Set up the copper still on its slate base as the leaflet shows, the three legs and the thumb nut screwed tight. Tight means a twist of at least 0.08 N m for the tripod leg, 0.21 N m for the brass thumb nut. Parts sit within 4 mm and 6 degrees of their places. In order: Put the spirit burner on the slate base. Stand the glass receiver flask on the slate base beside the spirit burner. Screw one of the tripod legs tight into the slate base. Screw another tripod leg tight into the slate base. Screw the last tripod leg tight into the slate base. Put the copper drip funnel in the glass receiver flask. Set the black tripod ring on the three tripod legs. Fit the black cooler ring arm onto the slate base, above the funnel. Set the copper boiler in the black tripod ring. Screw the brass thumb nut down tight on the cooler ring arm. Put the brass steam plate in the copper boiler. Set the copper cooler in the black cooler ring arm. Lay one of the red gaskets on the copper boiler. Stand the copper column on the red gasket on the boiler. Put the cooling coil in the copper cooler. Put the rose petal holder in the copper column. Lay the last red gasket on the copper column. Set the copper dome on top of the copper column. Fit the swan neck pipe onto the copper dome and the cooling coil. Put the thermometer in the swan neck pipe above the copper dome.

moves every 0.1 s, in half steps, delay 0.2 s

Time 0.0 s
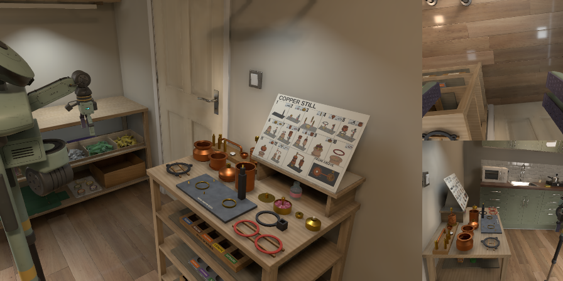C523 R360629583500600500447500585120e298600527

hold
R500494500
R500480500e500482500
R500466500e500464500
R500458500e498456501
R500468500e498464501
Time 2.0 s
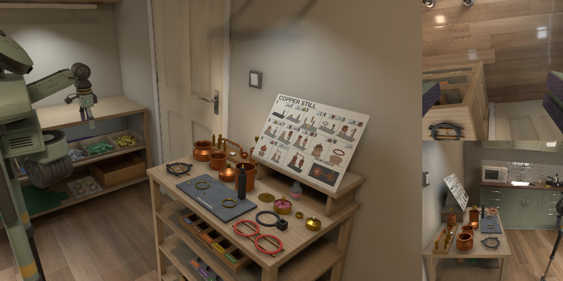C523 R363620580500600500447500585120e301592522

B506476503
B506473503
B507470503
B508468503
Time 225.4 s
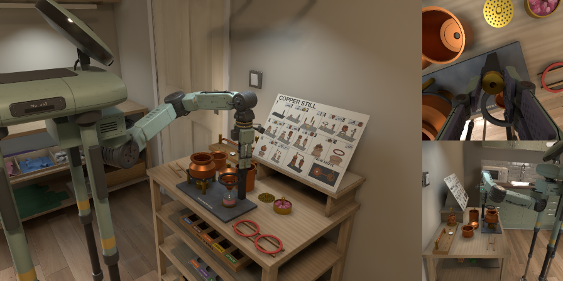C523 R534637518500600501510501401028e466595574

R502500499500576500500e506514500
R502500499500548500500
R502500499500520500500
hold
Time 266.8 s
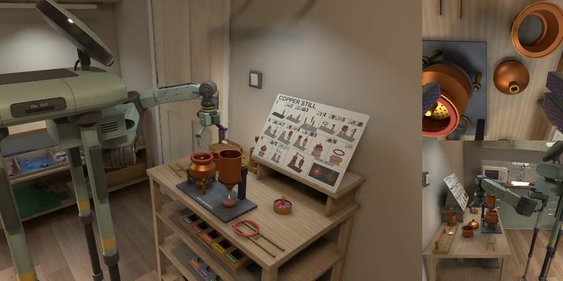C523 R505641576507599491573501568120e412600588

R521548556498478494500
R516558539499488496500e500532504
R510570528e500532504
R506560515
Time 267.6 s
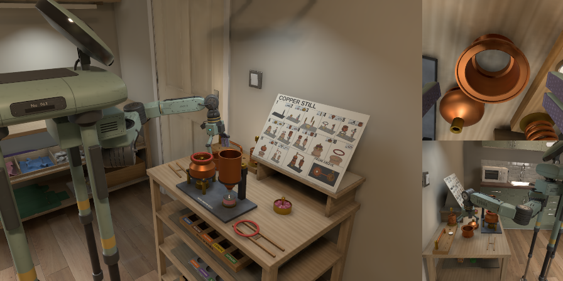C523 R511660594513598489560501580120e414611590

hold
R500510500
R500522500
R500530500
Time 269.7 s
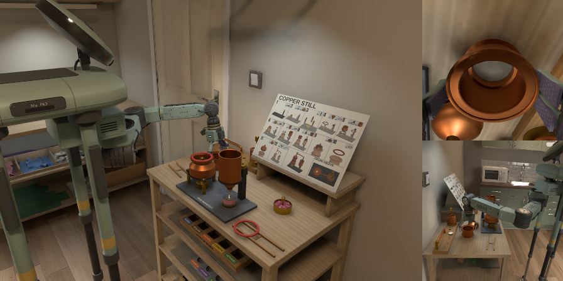C523 R511668594514598489560500580098e413615590

hold
R500488500
R500472500e497482499
R500442500e501462497
R499418498
R500400494
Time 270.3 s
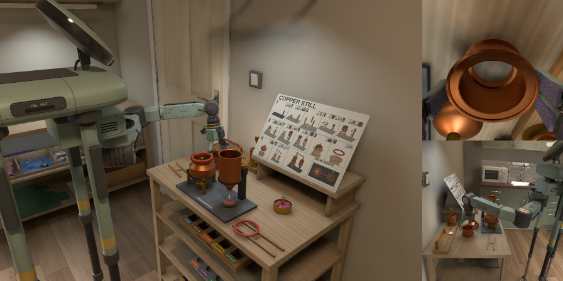C523 R511662594514598489560500580097e413612590

R497394491e506448493
R494390485e503442490
R491392476e502442489
R487408460500500500500e498452488
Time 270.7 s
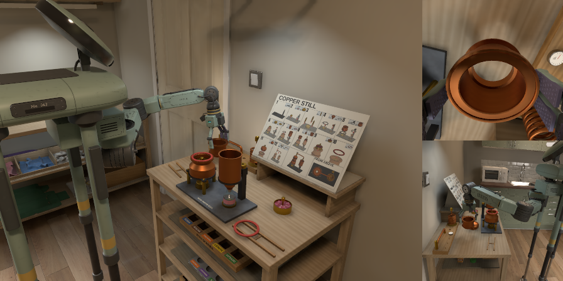C523 R510640592514598489560500580097e414601589

R482420447e487458488
R474450431e479472491
R471472415e476480492
R467484406e471484491
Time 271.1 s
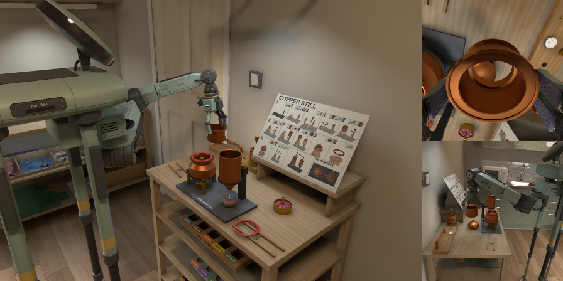C523 R507624583514598490560500580097e412592586

R466484402e476484492
R468486414e480486492
R475490432e487488494
R486494456
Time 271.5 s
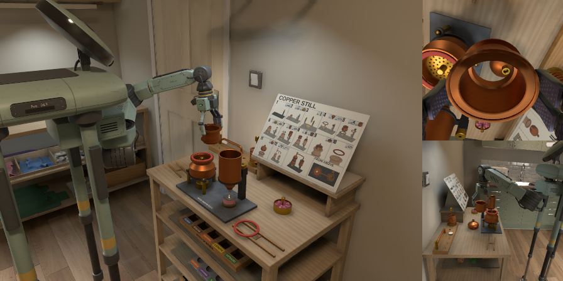C523 R500621563514599490560499580097e407588584

R491496471
R488498468
R485500459
R482512447e492494496
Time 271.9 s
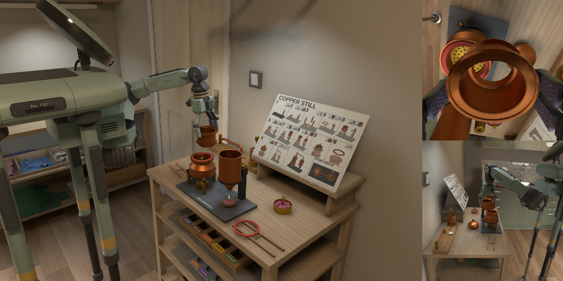C523 R497620553514599490560500580097e406587584

R481526443e490496497
R486532462
R494528483
R499516498
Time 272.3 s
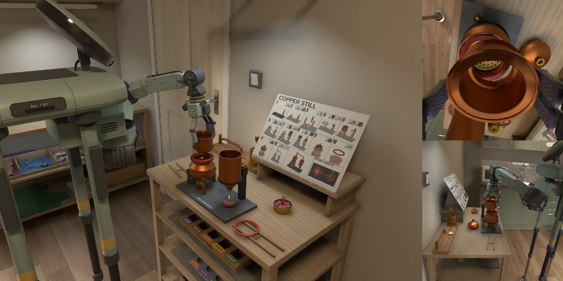C523 R493624543514599490560500580097e404586583

hold
hold
hold
R500502500
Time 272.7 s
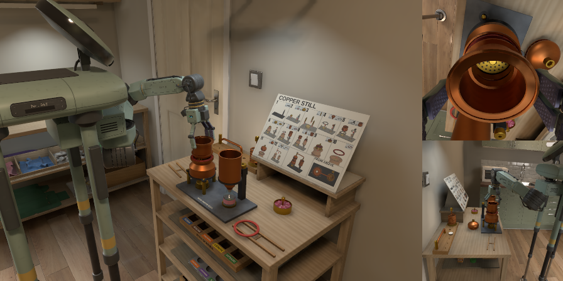C523 R493626542514598489560500580097e404588584

R497504499
R497508499
R500510500
R500510500
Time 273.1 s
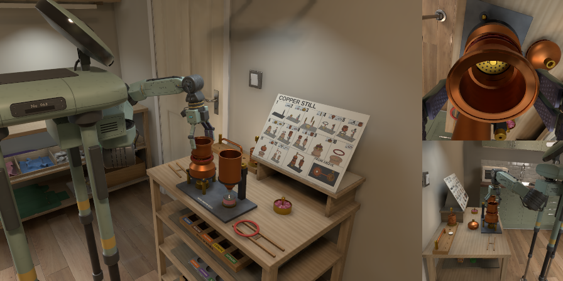C523 R493628542514599490560500580097e404588584

R500510500
R500510500
R500510500
R500510500
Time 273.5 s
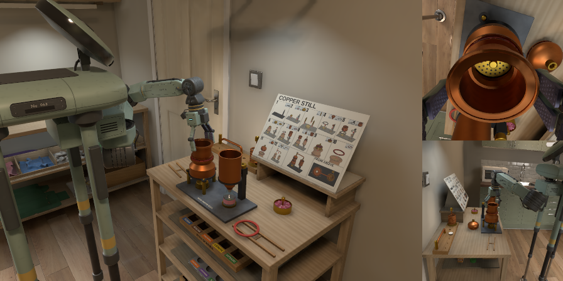C523 R493630542514599490560500580097e404590584

R500508500
R500498500
hold
hold
hold
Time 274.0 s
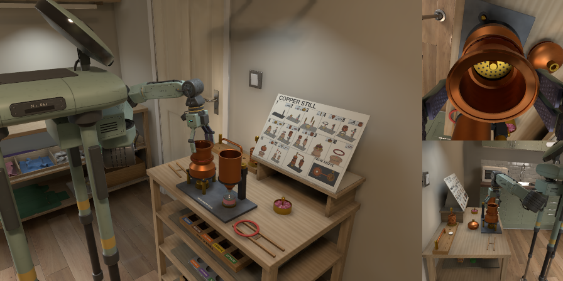C523 R493631542514598490560500580097e404590585

hold
hold
R500498500500500500516
hold
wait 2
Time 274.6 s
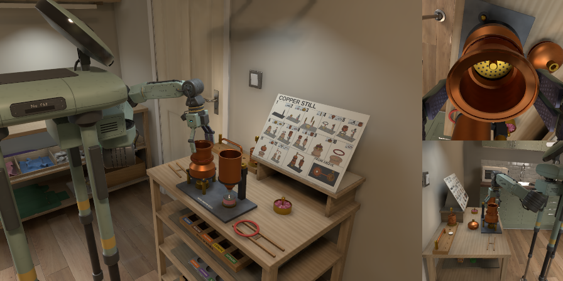C523 R493631542514598490560500580103e404590585

hold
hold
R500486500
R503470503
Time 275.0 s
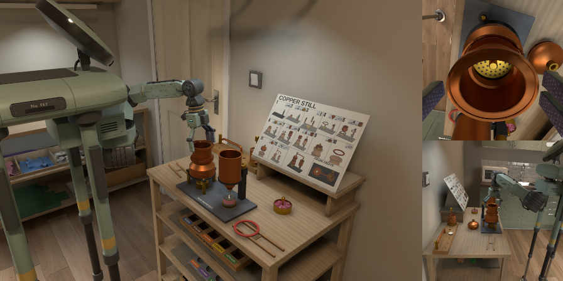C523 R493631542514599490560500580114e404590585

R513450512
R525438523497500499460e521476494
R541450536495500493460e523490500
R557468549491500488460e524510506
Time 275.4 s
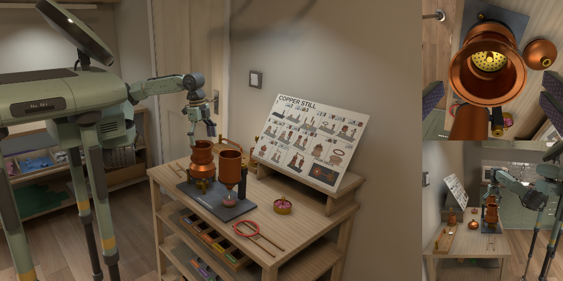C523 R496622545514598489560500580113e406587584

R572492563488500485460e531530514
R581506570488500485460e536538517
R585512575489500483460e540540515
R586514577491500482460e543538512
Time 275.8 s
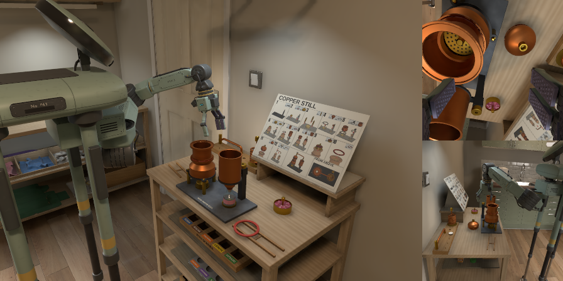C523 R510618557523596481560501580083e413591586

R585514575492498484500e548536510
R587516574490498485500e554536508
R587516574489498483500e557532504
R585516575489498483500e556532501
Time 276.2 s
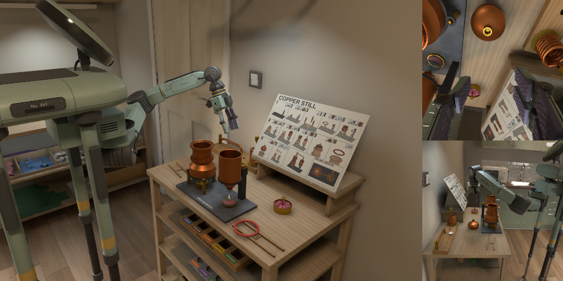C523 R528621573533591474560501580047e424599588

R582516572491498482500e557534498
R579524569490498480500e557538498
R566534557493500486500e549534495
R553544546497500491500e542528493
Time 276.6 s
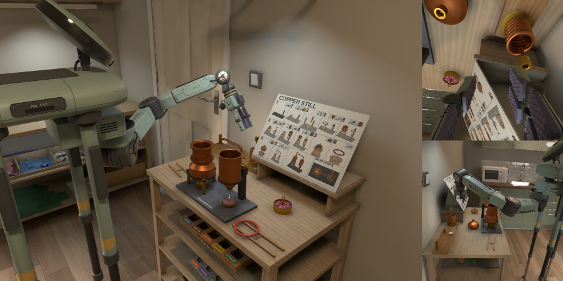C523 R545624588544583466560501580043e437606588

R534544528
R516534513501498497500
R503518503
hold
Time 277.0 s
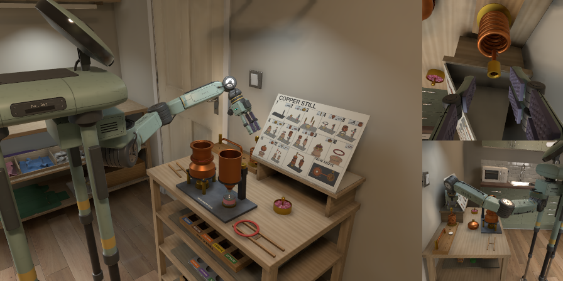C523 R553632595547581464560500580043e443611587

hold
R504508499
R507516495
R513526489
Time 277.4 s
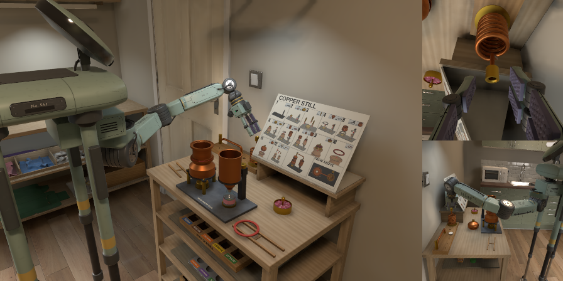C523 R553634594547581465560500580043e443612587

R518530485
R517528487
R511518494
R505510496
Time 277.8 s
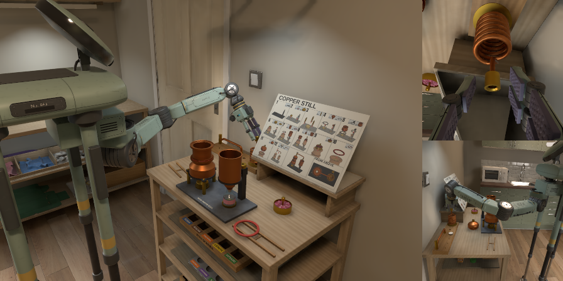C523 R556639592547581465560500580043e445615587

hold
R502502499
hold
R500500500500500500468
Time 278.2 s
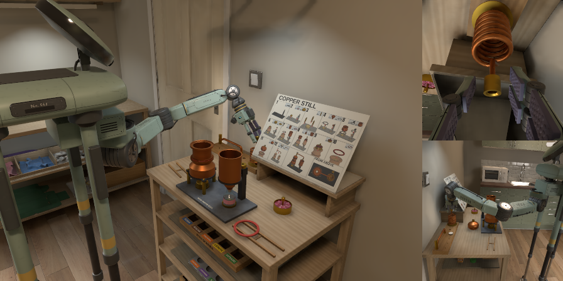C523 R557641592547581465560500580043e445616587

hold
hold
hold
hold
hold
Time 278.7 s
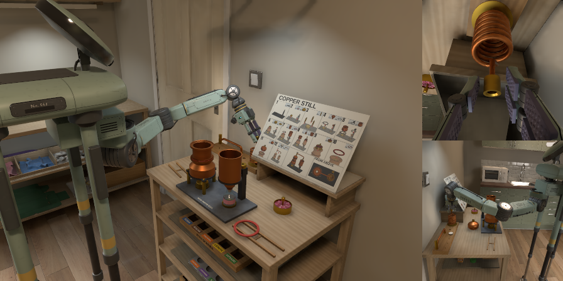C523 R557641592547581465560500580026e445616587

hold
hold
hold
hold
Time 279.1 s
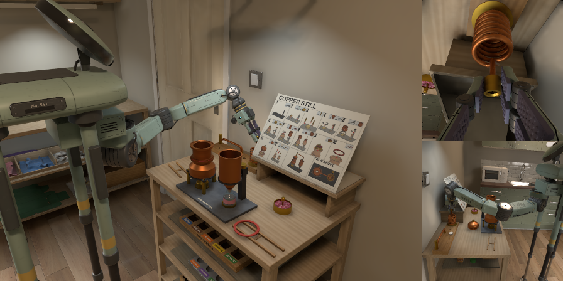C523 R557641592547581465560500580020e445616587

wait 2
R500488500
R500470500e504478499
R499440498e507460495
R494416496e506452493
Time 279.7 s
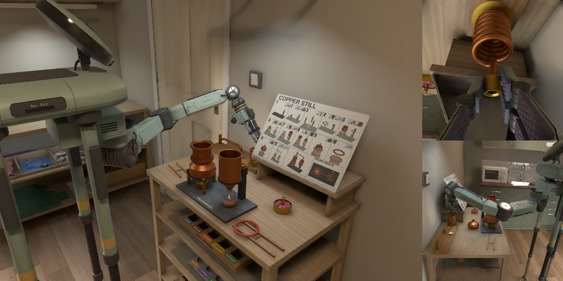C523 R557638592547581465560500580020e445614587

R484402485e500450496
R473396474e486448497
R461406459e468456501
R449418449e457466505
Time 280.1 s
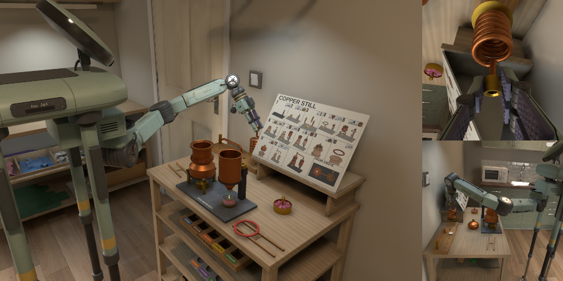C523 R555622589547581465560500580020e445604586

R439432439e447470507
R433444433e436480506
R430450426e440482505
R432454421e443482502
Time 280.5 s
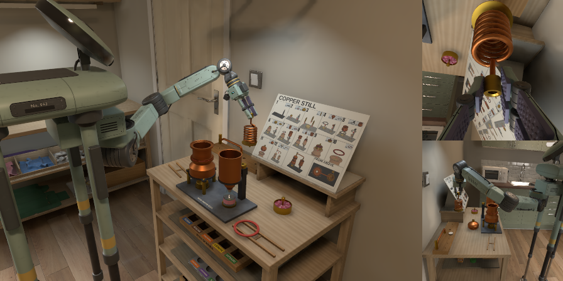C523 R544605578548581466559499581020e433597587

R437456417e451478499
R444456412e460476496
R453456407e474472493
R462454403e483468489
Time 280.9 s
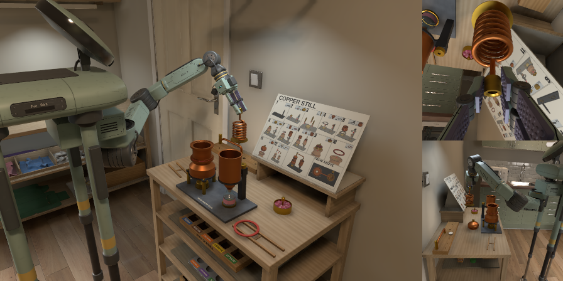C523 R530596561548581466559499581020e422592587

R470454400e495462487
R479454397e505458483
R487456396e527468486
R493458394e549480488
